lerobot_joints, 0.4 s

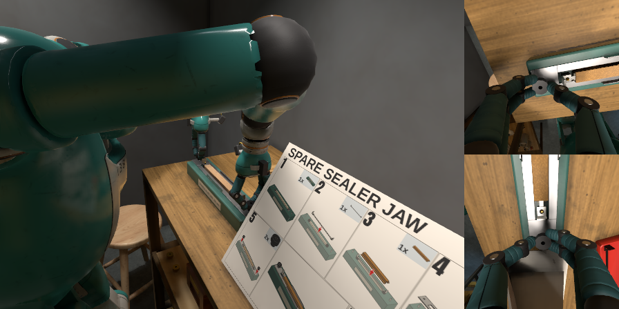R joints 105 41 -104 98 101 -62 62, 435 -65 79, 0 0 -100, 98 20 0, 14, tips 0 -16 144, 12 14 146, -12 16 146. L joints 62 69 -58 120 -99 88 -31, 380 243 81, 0 0 -100, -6 -100 0, 14, tips 0 16 144, 12 -14 145, -12 -15 146. Torso joints 487. Base. Camera 182 -606 486, 31 85 -42, 94 -32 5
{"right_j1.pos": 104.7, "right_j2.pos": 40.8, "right_j3.pos": -103.8, "right_j4.pos": 98.3, "right_j5.pos": 100.9, "right_j6.pos": -62.1, "right_j7.pos": 62.0, "right_grip.pos": 11, "right_thumb_x.pos": 0.0, "right_thumb_y.pos": -16.5, "right_thumb_z.pos": 143.9, "right_index_x.pos": 11.5, "right_index_y.pos": 14.0, "right_index_z.pos": 145.7, "right_middle_x.pos": -11.5, "right_middle_y.pos": 16.2, "right_middle_z.pos": 145.9, "left_j1.pos": 61.9, "left_j2.pos": 69.1, "left_j3.pos": -58.2, "left_j4.pos": 119.6, "left_j5.pos": -98.6, "left_j6.pos": 87.5, "left_j7.pos": -30.6, "left_grip.pos": 11, "left_thumb_x.pos": 0.0, "left_thumb_y.pos": 16.2, "left_thumb_z.pos": 144.2, "left_index_x.pos": 11.5, "left_index_y.pos": -14.3, "left_index_z.pos": 145.0, "left_middle_x.pos": -11.5, "left_middle_y.pos": -15.3, "left_middle_z.pos": 145.5, "t1.pos": 487.4, "forward.pos": 0.0, "left.pos": 0.0, "turn_left.pos": 0.0}

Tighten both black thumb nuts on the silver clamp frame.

{"right_j1.pos": 107.6, "right_j2.pos": 40.1, "right_j3.pos": -107.4, "right_j4.pos": 98.2, "right_j5.pos": 103.6, "right_j6.pos": -59.4, "right_j7.pos": 114.8, "right_grip.pos": 0, "right_thumb_x.pos": 0.0, "right_thumb_y.pos": 16.0, "right_thumb_z.pos": 124.8, "right_index_x.pos": 11.5, "right_index_y.pos": -12.4, "right_index_z.pos": 131.7, "right_middle_x.pos": -11.5, "right_middle_y.pos": -12.2, "right_middle_z.pos": 132.0, "left_j1.pos": 63.6, "left_j2.pos": 70.1, "left_j3.pos": -60.1, "left_j4.pos": 120.3, "left_j5.pos": -98.1, "left_j6.pos": 86.3, "left_j7.pos": -85.8, "left_grip.pos": 0, "left_thumb_x.pos": 0.0, "left_thumb_y.pos": -16.4, "left_thumb_z.pos": 124.7, "left_index_x.pos": 11.5, "left_index_y.pos": 9.9, "left_index_z.pos": 133.5, "left_middle_x.pos": -11.5, "left_middle_y.pos": 11.3, "left_middle_z.pos": 133.0, "t1.pos": 487.0, "forward.pos": 0.0, "left.pos": 0.0, "turn_left.pos": 0.0}
